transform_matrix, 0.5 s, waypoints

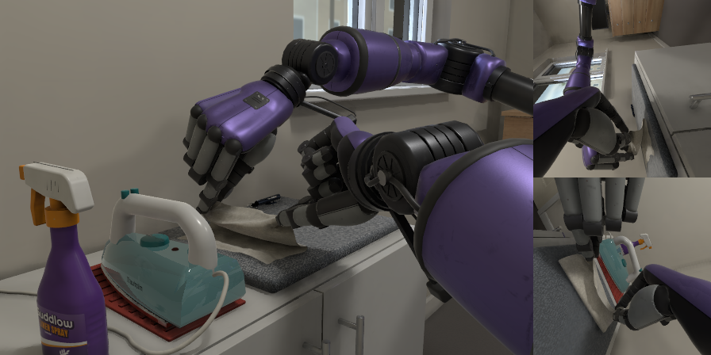R 1002 -398 892, 47 -19 -86, 52 84 11, 0, tips 27 70 218, 30 92 221, 11 78 110, -18 75 98, -39 73 89. L 857 -279 897, 66 -59 -47, 56 80 -23, 0, tips 26 -70 216, 30 -92 217, 11 -79 109, -18 -75 98, -39 -73 89. Camera 949 470 1112, -6 -98 -20, -100 7 -1
right matrix: -0.707 0.524 0.474 1.002 0.502 0.845 -0.186 -0.398 -0.498 0.107 -0.860 0.892; gripper: 0.000; thumb: 0.027 0.070 0.218; index: 0.030 0.092 0.221; middle: 0.011 0.078 0.110; ring: -0.018 0.075 0.098; little: -0.039 0.073 0.089
left matrix: -0.507 0.555 0.659 0.857 0.111 0.800 -0.589 -0.279 -0.855 -0.226 -0.468 0.897; gripper: 0.000; thumb: 0.026 -0.070 0.216; index: 0.030 -0.092 0.217; middle: 0.011 -0.079 0.109; ring: -0.018 -0.075 0.098; little: -0.039 -0.073 0.089

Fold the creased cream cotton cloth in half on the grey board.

right matrix: -0.659 0.560 0.502 0.996 0.484 0.827 -0.287 -0.412 -0.576 0.054 -0.816 0.905; thumb: 0.029 0.100 0.206; index: 0.034 0.061 0.208; middle: 0.011 0.079 0.110; little: -0.037 0.072 0.090
left matrix: -0.476 0.563 0.676 0.849 0.142 0.807 -0.573 -0.287 -0.868 -0.177 -0.464 0.904; thumb: 0.029 -0.092 0.208; index: 0.033 -0.073 0.209; middle: 0.011 -0.078 0.110; ring: -0.018 -0.075 0.097; little: -0.037 -0.073 0.090
